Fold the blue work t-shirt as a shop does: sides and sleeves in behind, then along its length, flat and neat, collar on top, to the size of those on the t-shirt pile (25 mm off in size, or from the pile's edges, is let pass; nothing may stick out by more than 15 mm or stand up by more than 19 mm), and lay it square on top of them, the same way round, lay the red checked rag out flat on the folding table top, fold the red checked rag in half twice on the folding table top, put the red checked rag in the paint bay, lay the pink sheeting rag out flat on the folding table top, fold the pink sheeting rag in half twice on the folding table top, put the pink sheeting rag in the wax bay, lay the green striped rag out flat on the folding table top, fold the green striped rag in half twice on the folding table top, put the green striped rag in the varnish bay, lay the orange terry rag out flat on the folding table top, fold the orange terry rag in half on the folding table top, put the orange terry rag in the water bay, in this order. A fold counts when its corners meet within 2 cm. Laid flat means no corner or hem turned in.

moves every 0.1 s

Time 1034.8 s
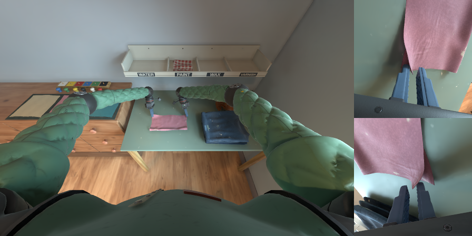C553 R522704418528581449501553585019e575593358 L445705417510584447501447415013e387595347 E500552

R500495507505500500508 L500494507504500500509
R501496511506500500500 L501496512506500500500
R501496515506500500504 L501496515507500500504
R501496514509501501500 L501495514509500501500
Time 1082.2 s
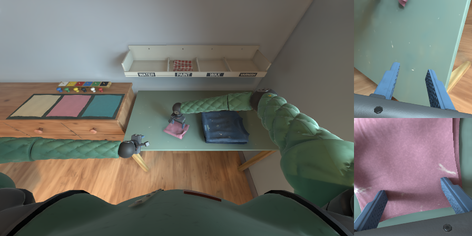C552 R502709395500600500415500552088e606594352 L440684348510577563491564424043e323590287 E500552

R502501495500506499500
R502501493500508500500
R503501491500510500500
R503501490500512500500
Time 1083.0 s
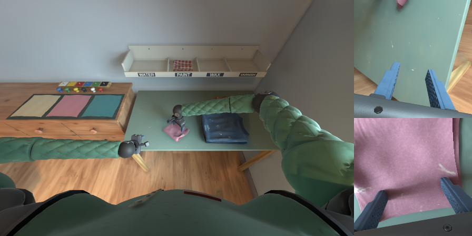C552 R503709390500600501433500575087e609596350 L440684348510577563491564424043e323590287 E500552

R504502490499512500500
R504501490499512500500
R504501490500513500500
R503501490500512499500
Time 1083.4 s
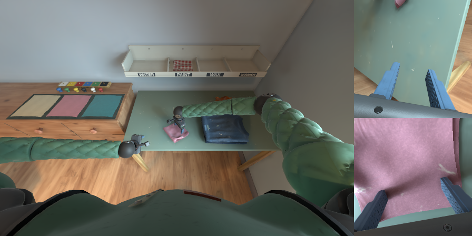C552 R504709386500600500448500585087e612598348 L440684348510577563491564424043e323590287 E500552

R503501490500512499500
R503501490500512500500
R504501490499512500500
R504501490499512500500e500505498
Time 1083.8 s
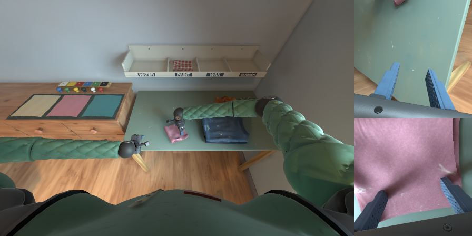C552 R504709383501600500464500593088e614601346 L440684348510577563491564424043e323590287 E500552

R503501491500512500500
R503501491500512500500
R503501490499512500500
R503501490499512500500
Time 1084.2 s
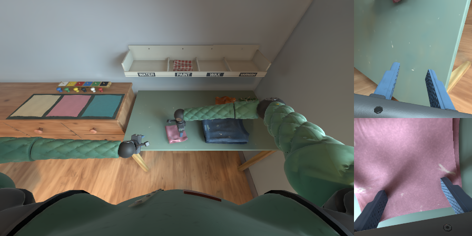C552 R505709380500600500481500598088e616602345 L440684348510577563491564424043e323590287 E500552

R503501490500512500500
R503501490500512500500
R504502490499512500500
R504502491499512500500
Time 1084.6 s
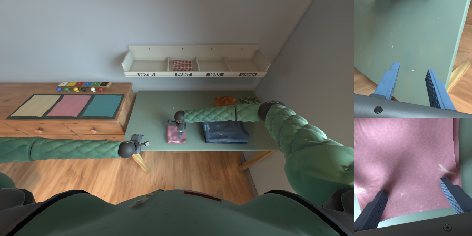C552 R506709377500600500499500600087e618604342 L440684348510577563491564424043e323590287 E500552

R504501491500513500500
R503502490500513500500
R503502490499512500500
R503502490499512500500e499505497
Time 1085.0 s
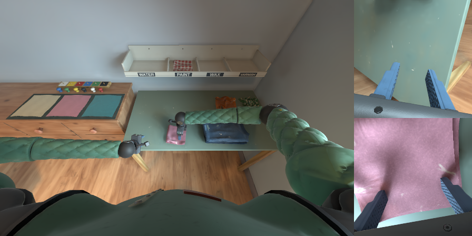C552 R506709374500600500517500598087e620607340 L440684348510577563491564424043e323590287 E500552

R503502490500512500500
R503502490499512500500
R503501490499512500500
R503502489500512500500
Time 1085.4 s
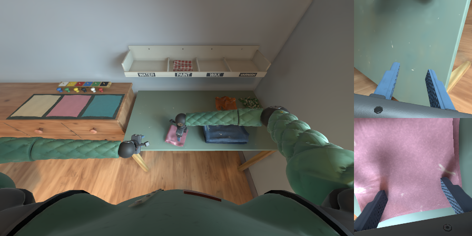C552 R507709370500600500535500594088e622609338 L440684348510577563491564424043e323590287 E500552

R503502489500512500500
R503502489499512500500
R503502490499512500500
R504502490499513500500
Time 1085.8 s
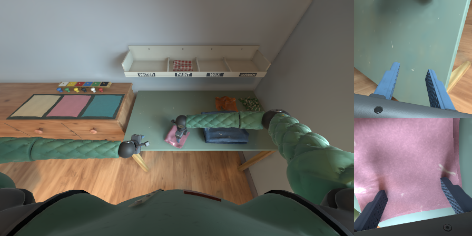C552 R508709367500600500550500586087e623612335 L440684348510577563491564424043e323590288 E500552

R504502491500512500500
R503502491500512500500
R503502490499512500500
R503502490499512500500e501506496
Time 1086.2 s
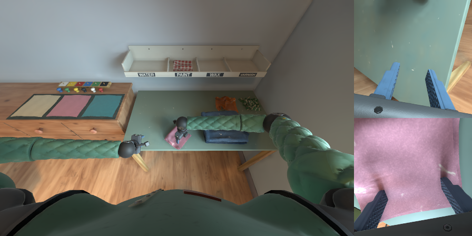C552 R509709364500600500565500576087e625615332 L440684348510577563491564424043e323590288 E500552

R503502490500512501500e501505496
R503502489500512501500e502507494
R503502489499512500500
R503502490499512500500
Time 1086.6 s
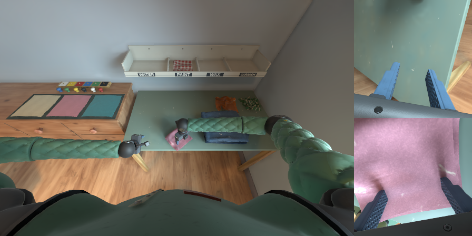C552 R509709361500600500578500563087e627616329 L440684348510577563491564424043e323590288 E500552

R503502490499513500500
R503502490499512500500
R503502490500512501500
R503502490500512501500
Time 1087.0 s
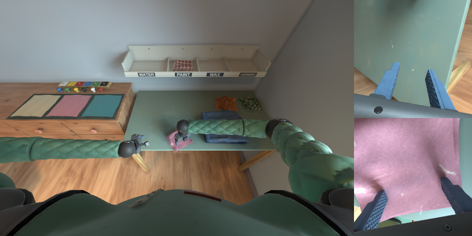C552 R510709358500600500588500548087e628620326 L440684348510577563491564424043e323590288 E500552

R504502490499513500500
R503502490499512500500
R503502490500512501500
R503502490500512501500
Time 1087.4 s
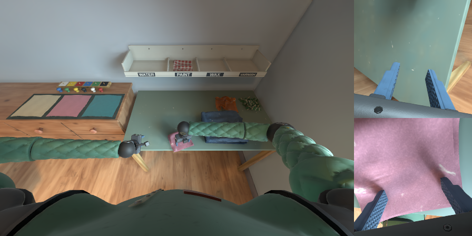C552 R511709355500600500595500532087e630622322 L440684348510577563491564424043e323590288 E500552

R504502490499512500500e501505494
R504501490499512500500
R503501490500512501500
R503501491500512501500
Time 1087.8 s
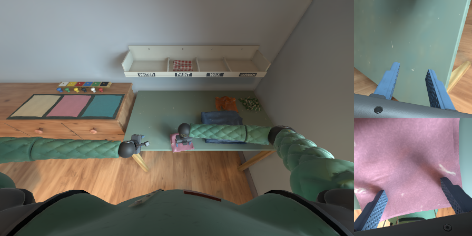C552 R512709351500600500599500514087e631625319 L440684348510577563491564424043e323590288 E500552

R503502491500512501500
R502502492500510500500
R502502493499507500500
R501502496499504501500
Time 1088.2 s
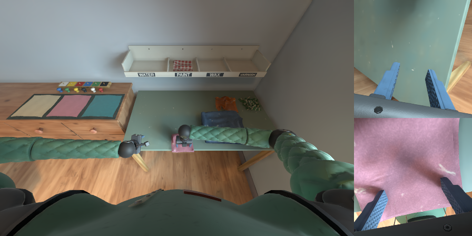C552 R513709349500600499600500500087e632627316 L440684348510577563491564424043e323590288 E500552

hold
hold
R502498498 L502499499
R502494498 L503499498501500500500
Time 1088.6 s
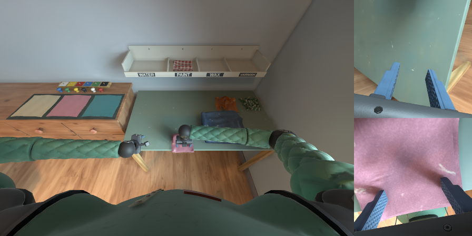C552 R513709348500600499600500499087e632627316 L440684348510577563491564424043e323590288 E500552

R501489499 L504499497
R500484499501499500503 L505499496502500500504
R501484499502496500500e501491508 L506500495502500500500
R503486499504492499494 L508501494503500500500
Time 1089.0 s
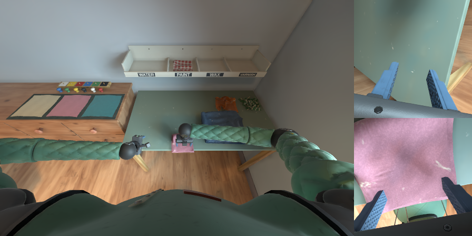C552 R513703348500600500600500501090e633625317 L442684347510575565491566425047e324592288 E500552

R505487498506488498500 L510502494503500500497e507508508
R507488497507485498487 L511502493504500501500
R510488496507484498500 L513502493504500501500
R511488496507485498496 L514502492503500500500
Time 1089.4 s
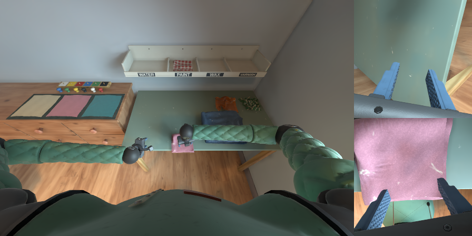C552 R516698347501599511597496522077e637620319 L446686344510572569491570429044e327597290 E500552

R510489494507485498500 L514502492503500500500
R510491494507485498496 L515502491504500500500
R510493495507485498500 L515502492504500500500
R508495495507485497497e508488503 L515502492504500500500
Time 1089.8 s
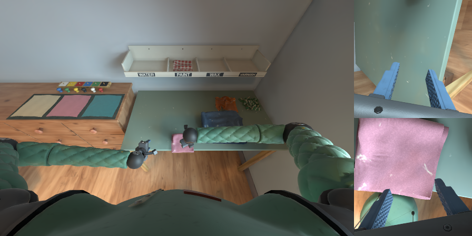C552 R519694345501598521590490543069e642615318 L452687341510568573491573433044e331603292 E500552

R508497495508486496500 L513501493503500500505
R508497495509487494500 L512502494503500500500
R508497494509488493500 L512502494503500500500
R507497494509488494495 L512502495503500500500e511511508
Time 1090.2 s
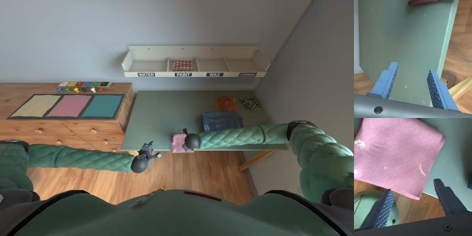C552 R522694343503594534578476558066e643612319 L457689339510565576491576436049e335609293 E500552

R507498495509487494500 L513502495503500500500e511511508
R507498494509487493497 L514502495503500500500e512512507
R507497494509488493500 L513502495503500500500
R506497494509487493497 L512503495503500500500
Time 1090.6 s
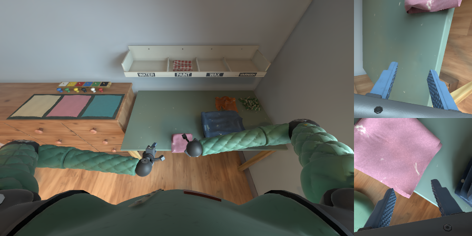C552 R525693341504588547562461568058e644610320 L463690337510561578491579440049e339614295 E500552

R505497494509487494500 L512503495503500501503
R504497493509488494497e500495504 L513503494503500501500
R504497493509488494500e499494506 L513502494503500500500
R503497494509488493500 L513503495503500500496
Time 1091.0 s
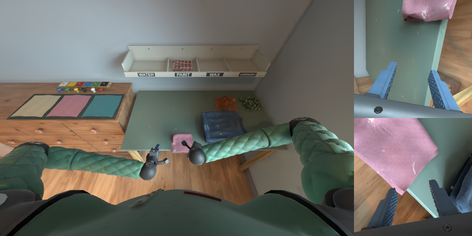C552 R526692338502580559544446572052e644608321 L468692335510558581491582443052e344620296 E500552

R502498494509488493500 L514503496504500500500
R501499493510488492496 L514504496504500500500
R501501493510489492500 L515504494504500500500e515512506
R500503494510490492500 L516503494504500500500
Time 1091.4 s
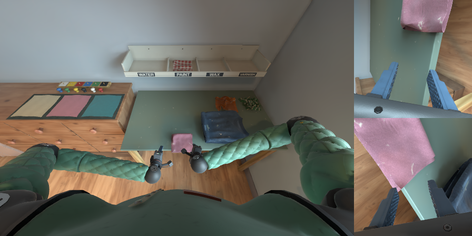C552 R527692335499571571524432569048e643609322 L474694333510553584491585448048e350626297 E500552

R500505494511490492500 L517504495504500500500
R500506494511490492497e497509497 L517506495504500500500
R500507493511490492507e502514488 L518507494504500500500
R500509492510490493500e504516483 L518507494504500500500
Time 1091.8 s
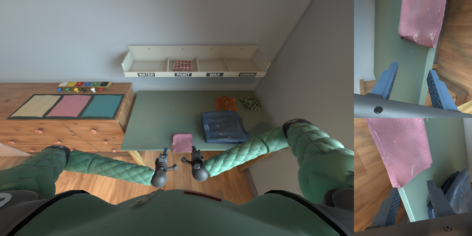C552 R527696333496559581505419559045e641613320 L481697331509548587491588453048e358633298 E500552

R500510492511491494500e504518481 L519507494505500500500
R500511492512492494500e503520480 L518510494506500500500
R499516490513495496500e495523483 L518514494507500500500
R498519491514499499503e492527481 L517516495508500500500
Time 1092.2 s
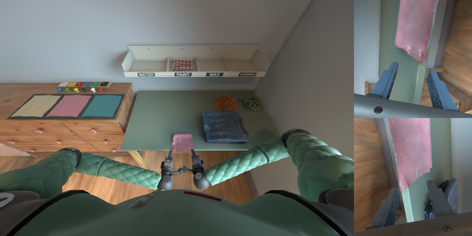C552 R527702330491544589492410544045e641622312 L489701330510540591491592461048e366641298 E500552

R498519493513500500500e494528477 L513516496509500500500
R499515496510500500496e494520483 L508514498508500500500
R500510499507500500500 L504509500506500500500
R500504502505500501500 L501505501503500500500
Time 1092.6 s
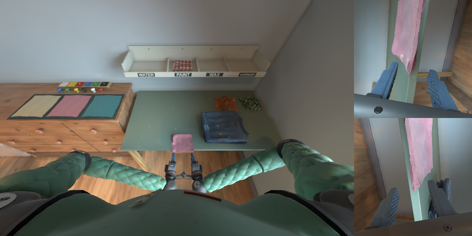C552 R526709328491530595492405529044e638632305 L494708329509529595490595472048e373647297 E500552

hold
R499500500
hold
hold
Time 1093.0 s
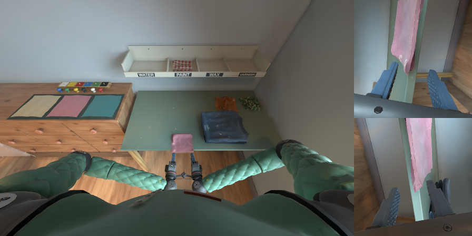C552 R526710329490528596492404527044e638632305 L494709329509528595490596472048e374647297 E500552

hold
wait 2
L499499499501500500500
L498500500
hold
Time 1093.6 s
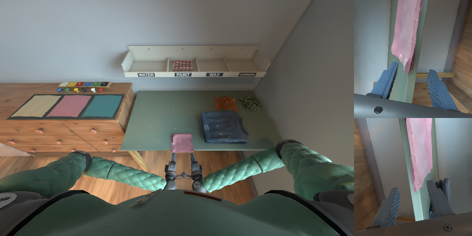C552 R526710329490528596492404527044e638632305 L493709329509528596490596473048e374647297 E500552

hold
hold
R500499504 L500498504
R500499509 L499498509500500500503
R499498512 L499499512
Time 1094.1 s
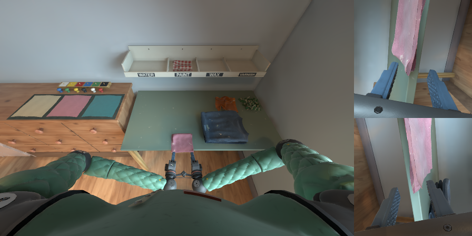C552 R526710331491528596492404527044e638632305 L493709332509528596490596473048e373646298 E500552

R499498512500500500503 L500500512e501495509
R499498511 L500499511500501500496
R499498510e498495508 L499499511500500500495
R499498511500500499495 L498500511
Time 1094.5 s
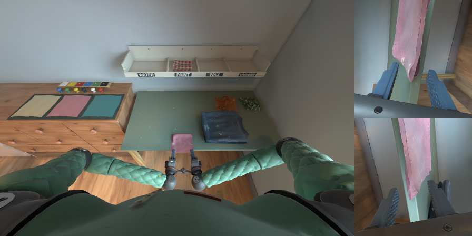C552 R526710336491528596493404527047e637630307 L493709337510528596490596473046e373645300 E500552

R499499511500500499485 L499500510500500500490
R499499506500500500500 L499499506
R500498501500500500488 L500497501500500500490
R500497499
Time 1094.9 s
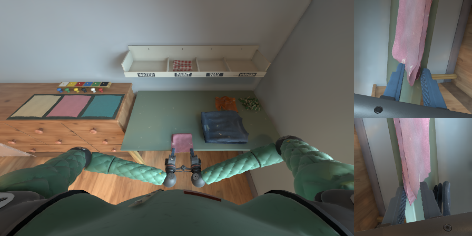C552 R526709339491528595492404528023e637629308 L493709340509528596490596473026e373644301 E500552

R500497500500500500492 L500497500500500500490
R499497500 L500497501
R499497501500500500494 L500497501500500500492
R500496502 L499497501
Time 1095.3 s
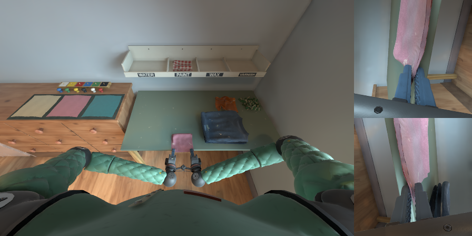C552 R526709340491528595492404528008e638629308 L493708340509528595490596473006e373644301 E500552

R500496502500500500495 L499497501500500500497
R499496502 L499497502
R500497502 L499497502
R500497501
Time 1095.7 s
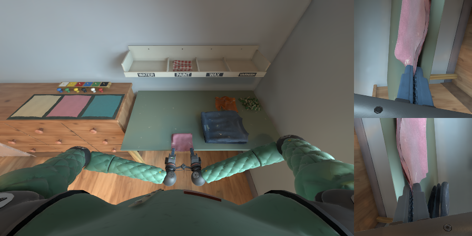C552 R526708341491529595492404528003e638628309 L493707341509528595490596473003e373643301 E500552

R500498500
L500499499501500500509
L500499499501500500490
hold
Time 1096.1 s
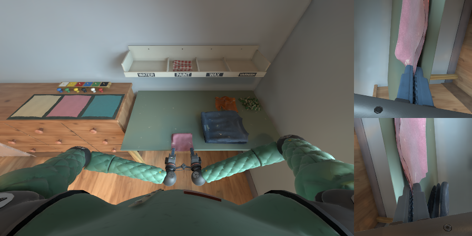C552 R526707341491529595492404528003e638628309 L493708341509528596490596473003e373644301 E500552

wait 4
R499498500 L500498500
hold
hold
L499499499
hold
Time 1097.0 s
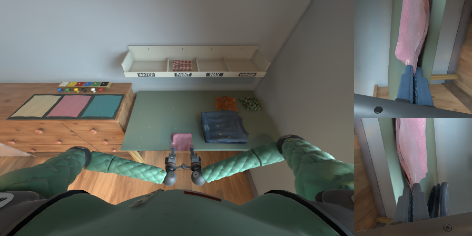C552 R526707341491529595492404528003e638628309 L493707342509528596490596473003e373643302 E500552

hold
hold
R500497499499500500500 L500497500498500500500
R500494500498500500500 L499494500497500499500
R500491502496500500500e504491506 L499491501496500499500e496493507
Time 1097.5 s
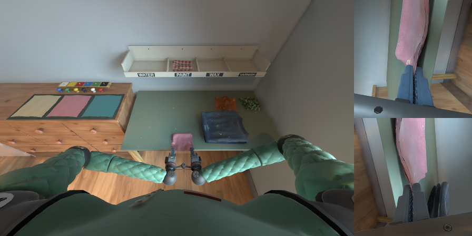C552 R526706342491530595492405529003e639627309 L493706342510530595491595471003e372643302 E500552

R500490503495500500500e505489508 L499489503495500500500
R499489503494500500500 L500488504494500500500
R499487503494500500500 L500487504494500500500
R499485503493500500500 L500486505493500500500
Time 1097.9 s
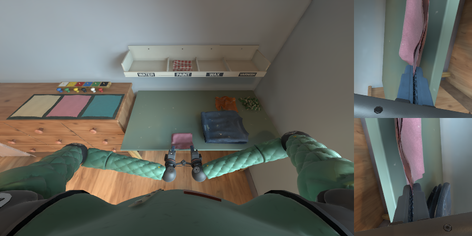C552 R526701343491538592492408537003e642622311 L493701343510538592491592463003e370639304 E500552

R500485504492500500500 L500485506492500500500
R500484506491500500500 L500484506491500500500
R499482507491500500500e507481510 L500484507491500500500e495486511
R500482508492500500500e507479511 L500482508492500500500e495485513
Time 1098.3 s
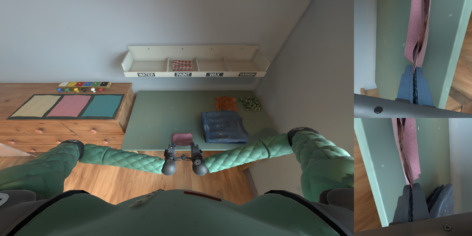C552 R526695346491550586492413549003e645616313 L493695347510549586491587451003e367635308 E500552

R501482509492500500500 L500483507492500500500
R500482508491500500500 L500482508491500500500
R499482508491500500500 L500482508491500500500
R499481509492500500500 L500481509492500500500
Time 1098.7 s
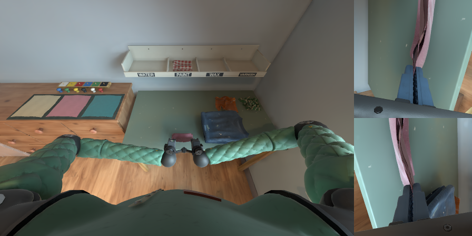C552 R526687350490561579492420560003e648608316 L493688350510560579491580440003e365630311 E500552

R499481510492500500500 L500480510492500500500
R499481511492500500500e503479512 L499480511492500500500e497483515
R499480513492500500500e503477513 L498480513492500500500e497482516
R500480514492500500500e503477511 L499480514492500500500e498483514
